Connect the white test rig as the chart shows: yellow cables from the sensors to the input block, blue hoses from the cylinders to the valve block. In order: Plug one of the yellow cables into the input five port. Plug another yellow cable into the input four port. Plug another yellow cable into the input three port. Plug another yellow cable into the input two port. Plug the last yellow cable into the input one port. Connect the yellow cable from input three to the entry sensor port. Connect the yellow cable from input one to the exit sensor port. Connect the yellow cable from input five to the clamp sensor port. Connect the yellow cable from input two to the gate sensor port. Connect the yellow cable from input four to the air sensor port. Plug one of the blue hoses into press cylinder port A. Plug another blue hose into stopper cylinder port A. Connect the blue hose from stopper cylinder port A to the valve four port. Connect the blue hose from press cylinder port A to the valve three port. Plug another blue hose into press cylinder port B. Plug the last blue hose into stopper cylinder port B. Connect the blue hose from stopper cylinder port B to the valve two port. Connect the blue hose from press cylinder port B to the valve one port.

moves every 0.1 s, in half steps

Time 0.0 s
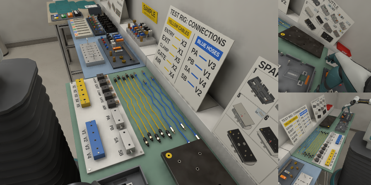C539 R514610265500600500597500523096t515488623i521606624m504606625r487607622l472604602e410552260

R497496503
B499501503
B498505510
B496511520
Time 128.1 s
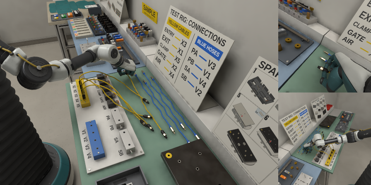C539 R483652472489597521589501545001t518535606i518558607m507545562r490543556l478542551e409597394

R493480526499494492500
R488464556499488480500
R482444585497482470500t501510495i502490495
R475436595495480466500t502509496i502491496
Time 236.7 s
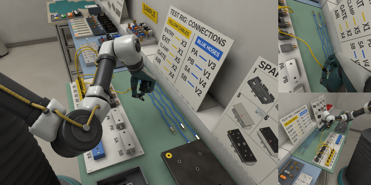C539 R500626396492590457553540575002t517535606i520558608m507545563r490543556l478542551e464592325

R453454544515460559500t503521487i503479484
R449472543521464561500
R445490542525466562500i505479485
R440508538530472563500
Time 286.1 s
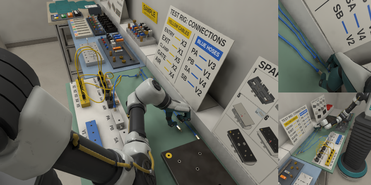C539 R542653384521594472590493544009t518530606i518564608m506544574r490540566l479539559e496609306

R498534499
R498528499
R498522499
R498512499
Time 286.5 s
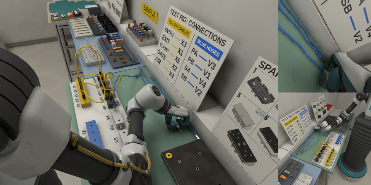C539 R542659384521594472590493544009t518530606i518564608m506544574r490540566l479539559e494610307

R497506500
hold
R498500499
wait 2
R498496499t500504501i500495500
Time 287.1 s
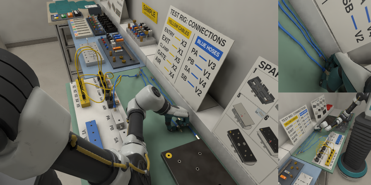C539 R542660384521594472589493544009t517530606i518564608m506544574r490540566l479539559e493610307

R498494499
Rt500504500i500495500
Ri501495500
Rt500502500i500495500
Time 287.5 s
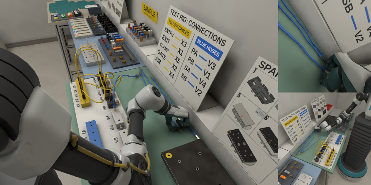C539 R542659384521594472590493544001t517534606i518558608m506544574r490540566l479539559e493610307

Rt500498500i500499499
Rt501506496i501493495m500500499r500500499l500500499
Rt502515491i503486490m500500497r500500497l501500497
R499492502t503521487i504481487
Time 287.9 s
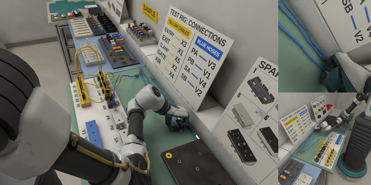C539 R542659384521594472590493544001t518534606i519557607m506544572r490540564l479539558e493610307

R499484502m500500497r500500497l501501497
R497474500t502519489i503483489m500500497r500500497l501500497
R498466499t502514492i502486492m500500497r500500497l500500498
R498464499t501510494i501490495m500500497r500500497l500500498
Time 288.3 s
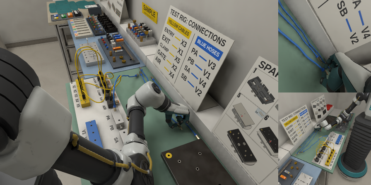C539 R542655384521594472589493544001t518534607i519556608m506544568r490540560l479539554e495610306

R500464500m500500497r500500497l500500498
R498472499t501511494i502490494m500500497l500501498
R498480499
Rm500500497r500501498l500501499
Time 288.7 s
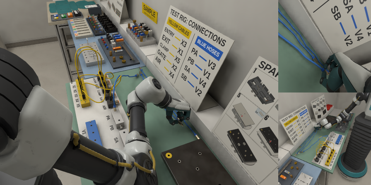C539 R542650384521594472589493544001t518534607i520556608m506544565r490540558l479540552e497609306

R497494500
hold
Rm500501499r499501499l500501499
hold
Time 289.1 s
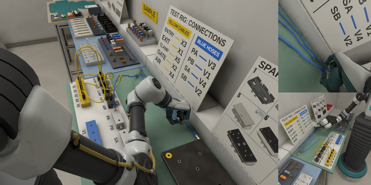C539 R542650384521594472589493544001t517535606i520556608m506544563r490541556l478541551e497609306

R498492496498498506500
R499482489494496516500r500502500
R497468479486492528500
R490458472481486537500t502512493i501489493
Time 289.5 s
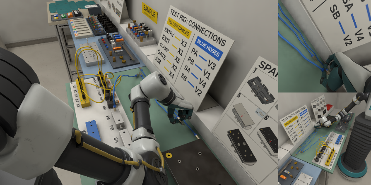C539 R542647381511594467588506547001t517535606i520556608m506545562r490543556l478541551e502606305

R479450466474478541500
R471444464469470545500t502513492i500487491
R466442463465464546500t502515491i498485490
R464444463466462548500t503517489i499484488
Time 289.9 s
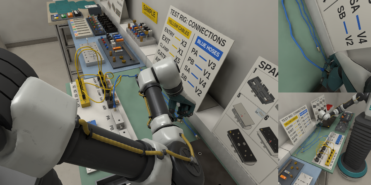C539 R536637373493586449570540559000t518535606i519556608m506545562r490543556l478541551e517594303

R461446463468460549500t504519488i503482487
R459450464471460552500t504521486i504480485
R455458469475462555500
R454464473480464559500i504481486
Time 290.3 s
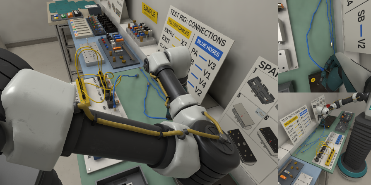C539 R528628366482570431535570563000t519535606i519555608m506545562r490543556l478541551e529578302

R451472481487468563500t502521486
R448480486496472565500
R443488492503476569500
R440496495510480570500
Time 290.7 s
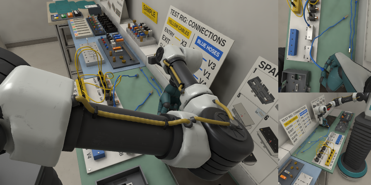C539 R517625363468558425489577563000t519536606i519555608m506545562r490543556l478541551e532571303

R439500500517484568500
R438506504521488567500
R435510507527492566500
R433516510531496565500
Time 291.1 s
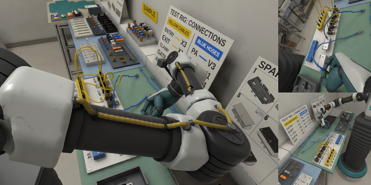C539 R505626364450550430454553571000t519536606i519555608m506545562r490543556l478541551e531573303

R431520512535502563500
R427524513538506560500
R430526513538510554500
R434526511534512549500
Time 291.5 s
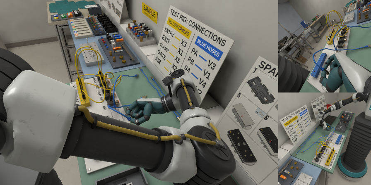C539 R491631367430543444443514581000t519536606i519555608m506545562r490543556l478541551e527581301

R448528511528512538500
R464534508519510524500
R480536504511506512500
R492530501
